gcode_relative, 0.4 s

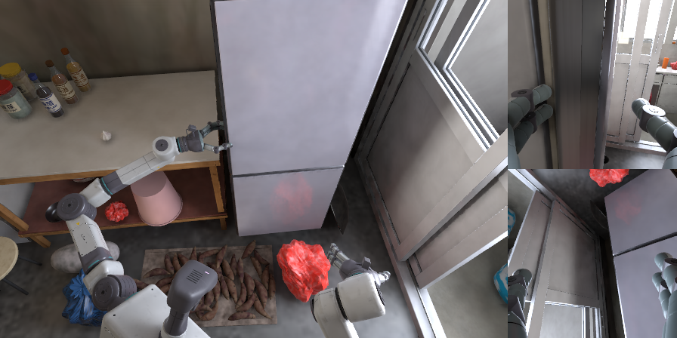R 644 -287 323, 62 15 -77, -22 98 1, 126, tips 0 -75 146, 12 74 147, -12 74 147. L 811 342 239, 81 -58 0, -58 -81 0, 85, tips 0 51 146, 12 -51 146, -12 -51 146. Camera 241 -262 1167, 45 37 -81, 63 -78 0

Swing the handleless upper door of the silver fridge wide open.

T1 G91 G1 X1.0 Y-0.5 Z-0.4
T2 G91 G1 X-11.3 Y-13.1 Z-0.3 A-0.1 B0.2 C0.1 S79.3
T2 M100 (index) 0.0 0.0 0.1
T2 M100 (middle) 0.0 -0.2 0.4
